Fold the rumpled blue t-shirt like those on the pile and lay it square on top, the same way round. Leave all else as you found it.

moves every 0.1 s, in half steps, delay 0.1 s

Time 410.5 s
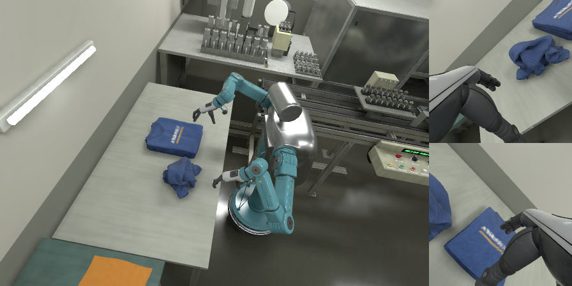C547 R513736509500600500400500508096t515488623i521606624m504606625e558705576 L544743403500600500600500492096t515512623i521394624m504394625e603742359

hold
R500506493500494500500t500506501i500494501m500494500
R501516483500486500500t500511501i500489501m500488500
R502526471500476500500t500511501i500488501m500488500
R501534462500468500500t500512500i500488500m500488500
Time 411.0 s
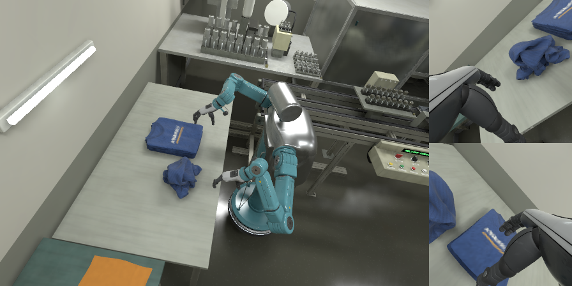C547 R513739506500600500400500498082t515498624i521595626m504596625e557707575 L544743403500600500600500492096t515512623i521394624m504394625e603742359

R502540457500462500500t500512500i500489500m500488500
R501540455500462500500t500512500i500489500m500488500
R501540455500462500500t500504500i500499500m500499500
R501540455498462501500t501513499i500493499m500497499
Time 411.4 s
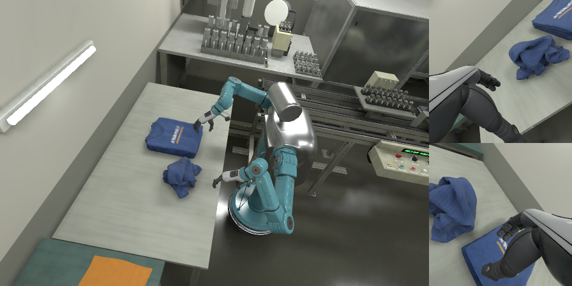C547 R514747497500600501404500471058t515510624i521583626m504584625e555714573 L544743403500600500600500492096t515512623i521394624m504394625e603742359

R502538457498462501500t500503500i500496500m500496500
R502538457500464500500t500502500m500495500
R501540455499464498500t500504500i500496500m500498500e493522481
R501540455499462498500t500499500i500500499m500499500
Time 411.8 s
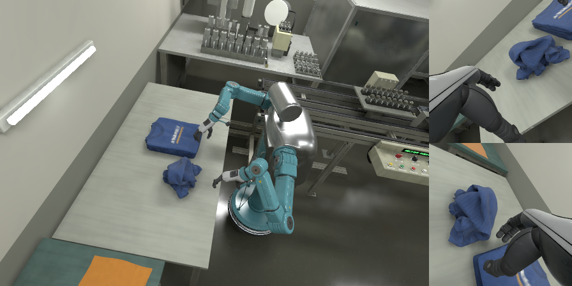C547 R514755487500600500416500446049t515515624i521578626m504580625e554719570 L544743403500600500600500492096t515512623i521394624m504394625e603742359

R502540457498462501500i500501500
R502540457498462501500
R502540457500462500500
R501538455500464500500
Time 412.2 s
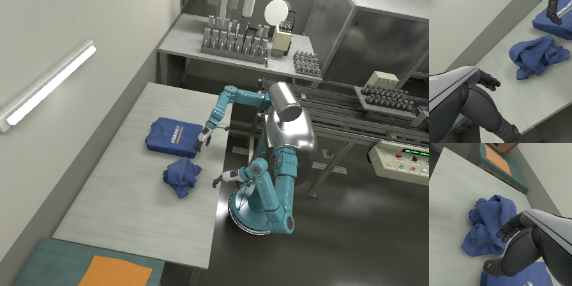C547 R514764478500600500434501424050t515514624i521579625m504580625e553725565 L544743403500600500600500492096t515512623i521394624m504394625e603742359

R502536457498466501500
R503534461498468501500
R501528469500474500500
R500520477500480500500
